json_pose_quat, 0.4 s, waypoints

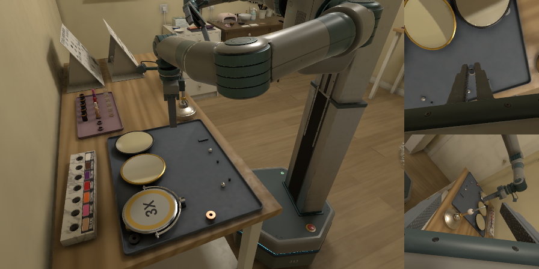R 435 -334 307, -10 94 -33, 61 32 72, 128. L 579 167 132, 0 0 -100, 5 -100 0, 14. Base. Camera 561 920 614, -9 -81 -58, -99 11 0
{"right": {"position": [0.435, -0.334, 0.307], "rotation": [0.226, -0.239, -0.781, -0.531], "gripper": 0.128}, "left": {"position": [0.579, 0.167, 0.132], "rotation": [0.002, -1.000, -0.023, -0.001], "gripper": 0.014}, "base": [0.000, 0.000, 0.000]}

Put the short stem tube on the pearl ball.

{"right": {"rotation": [0.225, -0.239, -0.781, -0.531]}, "left": {"position": [0.555, 0.029, 0.217], "rotation": [0.001, -0.987, 0.160, 0.000], "gripper": 0.000}}
